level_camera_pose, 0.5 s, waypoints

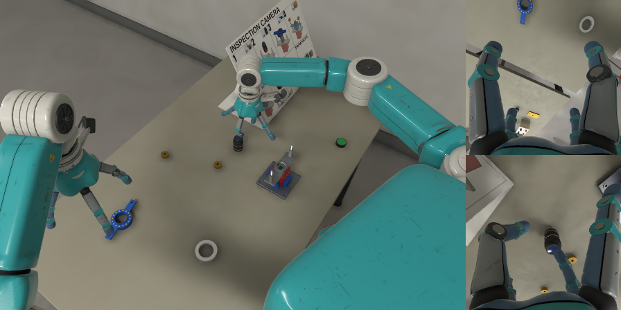R 44 817 761, 0 100 0, -56 -1 -83, 51, tips 0 -32 123, 90 0 114, 0 32 123, -90 0 114. L -257 554 336, 0 100 0, 78 0 62, 126, tips 0 73 123, 73 0 123, 0 -73 123, -73 0 123. Camera 897, 0 78 62, 100 0 0
R511704440500600500444499417051t500500500i500500500m500500500r500500500 L436639334500600500578500562126t500500500i500500500m500500500r500500500

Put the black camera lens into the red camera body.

R504706434501600500444500417052i504500497r496500497
